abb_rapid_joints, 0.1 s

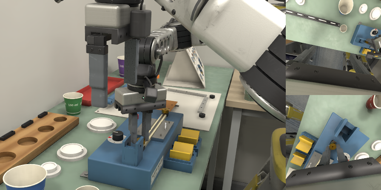R joints 80 -12 -88 80 -100 92 -43, 341 149 911, 0 0 -100, 71 71 0, 20. L joints 157 86 -127 116 -72 115 -147, 302 393 1112, 0 0 -100, 0 -100 0, 110. Torso joints 408. Base. Camera 122 837 1261, 28 -90 -32, -95 -31 4
T_ROB_R: MoveAbsJ [80.2,-12.3,-88.4,80.0,-99.8,92.0,-43.0], vmax, fine, tool0;
T_ROB_R: g_MoveTo 20.4;
T_ROB_L: MoveAbsJ [157.4,85.8,-126.7,116.1,-71.6,115.2,-147.0], vmax, fine, tool0;
T_ROB_L: g_MoveTo 110.0;
Set_torso [408.1];
Set_base [0.0,0.0,0.0];

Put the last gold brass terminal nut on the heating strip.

T_ROB_R: MoveAbsJ [79.9,-12.5,-88.7,79.6,-100.1,91.6,-43.1], vmax, fine, tool0;
T_ROB_R: g_MoveTo 0.3;
T_ROB_L: MoveAbsJ [157.4,85.8,-126.8,116.0,-71.7,115.2,-147.1], vmax, fine, tool0;
